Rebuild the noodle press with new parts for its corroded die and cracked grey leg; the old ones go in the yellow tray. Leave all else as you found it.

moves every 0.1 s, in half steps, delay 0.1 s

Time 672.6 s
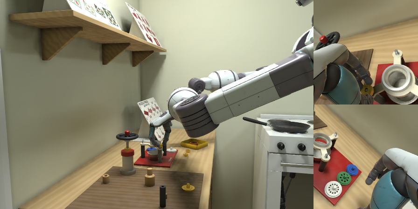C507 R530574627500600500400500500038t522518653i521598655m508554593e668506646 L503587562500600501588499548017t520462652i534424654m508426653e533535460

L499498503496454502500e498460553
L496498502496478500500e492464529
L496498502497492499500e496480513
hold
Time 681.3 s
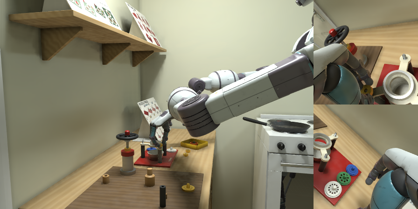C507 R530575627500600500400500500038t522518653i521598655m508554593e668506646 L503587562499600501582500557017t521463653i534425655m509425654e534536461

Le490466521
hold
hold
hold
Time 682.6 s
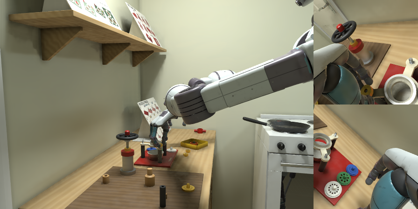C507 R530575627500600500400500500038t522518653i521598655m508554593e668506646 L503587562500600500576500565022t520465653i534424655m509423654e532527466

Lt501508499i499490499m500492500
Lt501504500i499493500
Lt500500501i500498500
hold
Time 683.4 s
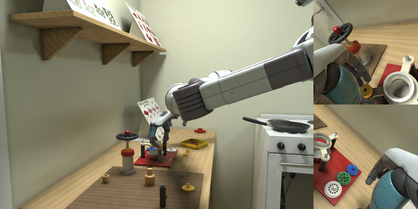C507 R530575627500600500400500500038t522518653i521598655m508554593e668506646 L503587563499600499583501556035t521470653i534414655m509415654e530524465

L500502496501588497500e468466415
L499500498501596497500e472478402
L499500498501598497500e478482399
L501500497501598497500e481478402
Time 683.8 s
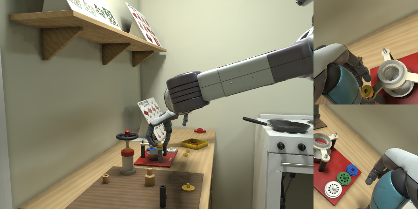C507 R530575627500600500400500500038t522518653i521598655m508554593e668506646 L503587562500600498599500487035t521470653i534414655m509415654e523515445

L499498498504598498500e484470407
L499500498504596498500e488468419
L499498498503592496500e491466435
L499498498503584496500e493466456
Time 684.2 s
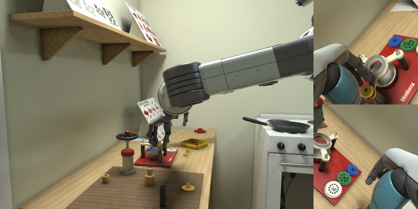C507 R530575627500600500400500500038t522518653i521598655m508554593e668506646 L503587562499600497573499432035t521470653i534414655m509415654e520510433

L497498499504572495500e495466473
L499502498503566496500
L498498501503562496500
L499500503503558496500
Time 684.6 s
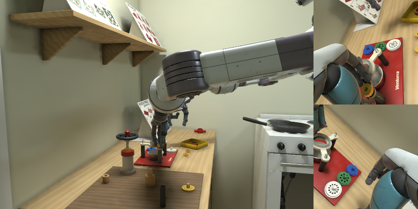C507 R530574627500600500400500500038t522518653i521598655m508554593e668506646 L503587562499600498523499403035t521470653i534414655m509415654e519502427

L498498501501556497500
L498498501501556497500
L499498503501560497500e510558520
L499502503501562497500e519586528
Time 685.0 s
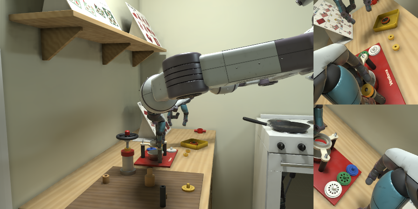C507 R530574627500600500400500500038t522518653i521598655m508554593e668506646 L503586562499600499481499402035t521470653i534414655m509415654e520507430

L501504502499568498500e526598547
L500500500499578498500e526570572
L502502499497588499500
L501500502497594499500
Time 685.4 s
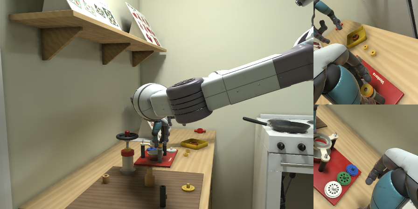C507 R530574627500600500400500500038t522518653i521598655m508554593e668506646 L503587561499600500432500427035t521470653i534414655m509415654e524522443

L500500504497590499500
L502500504497570499500
L501498502497544499500
L499498498496522500500
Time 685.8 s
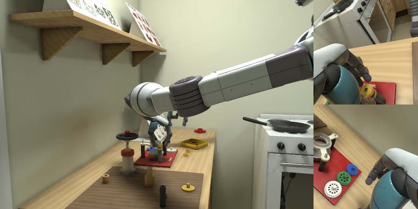C507 R530575627500600500400500500038t522518653i521598655m508554593e668506646 L503587562500600501406500467035t521470653i534414655m509415654e527520459

hold
L500500500498500501500
hold
hold
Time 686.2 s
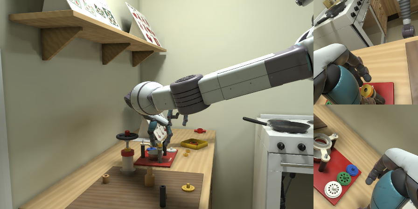C507 R530575627500600500400500500038t522518653i521598655m508554593e668506646 L503587562500600500404500472035t521470653i534414655m509415654e528519463

hold
hold
Lt500499500i500502500m500501500
Lt500495500i500505500m500504500
Li500505500
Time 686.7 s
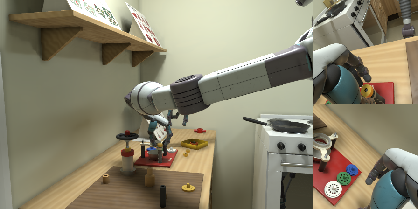C507 R530575627500600500400500500038t522518653i521598655m508554593e668506646 L503587562500600499404500472032t522468653i534417655m509416654e528519463

Lt500496500i500505500m500504500
Lt500496500i500505500m500504500
Lt500496500i500505500m500504500
Lt500499500i500506500m500504500
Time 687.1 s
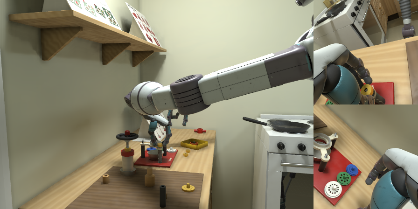C507 R530575627500600500400500500038t522518653i521598655m508554593e668506646 L503587562500600499404500472022t522464653i534422655m509421654e528519463

Lt500501500i500501500m500504500
Lt500496499i500502499m500501500
Lt501489497i499504498m500502498
Lt501486497i499506498m500503498
Lt501490498i499505499
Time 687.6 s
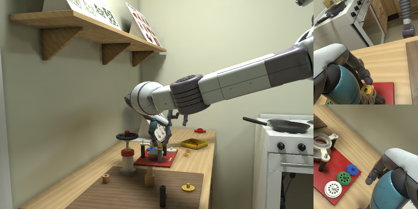C507 R530575627500600500400500500038t522518653i521598655m508554593e668506646 L503587562500600499404500472018t522462653i534424655m509422654e528519463

L500500500500498500500
L500500500500480500500i499506498e493500472
L500500500500456500500t500490497e486506442
L500502500501434502500e485516413
L499500498503420501500t502488497m500504498e488520396
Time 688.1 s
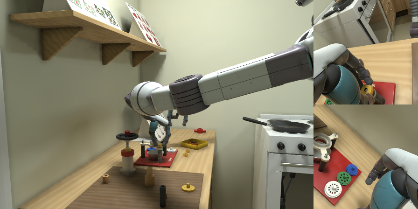C507 R530575627500600500400500500038t522518653i521598655m508554593e668506646 L503587562500600499409499458018t521462653i534425655m509423654e526519458

L499500498503414501500i499506498m500505498e490514393
L499502498503412501500t503487497i498507498e494506400
L500500500504418500500e494500413
L500500500504426500500e496492430
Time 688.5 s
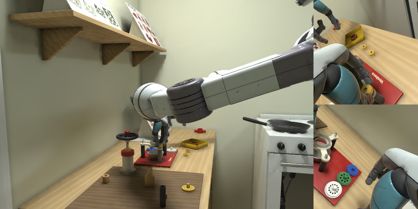C507 R530574627500600500400500500038t522518653i521598655m508554593e668506646 L503587562499600498457498410017t521461653i534424654m509423654e523521434

L500502500503430501500e501502445
L500500500503432501500e503506458
L500502500503434501500
L500502500501434502500
